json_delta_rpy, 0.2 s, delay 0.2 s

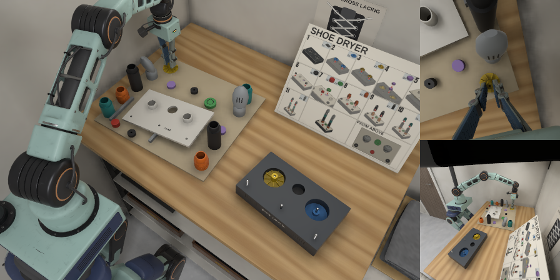R 675 158 844, 0 0 -100, 13 99 0, 17. Base. Camera -115 -528 1746, 49 33 -81, 52 -86 -4

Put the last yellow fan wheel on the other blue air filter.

{"arm": {"position": {"x": -8.8, "y": -21.2, "z": 20.1}, "grip": 0.06}}
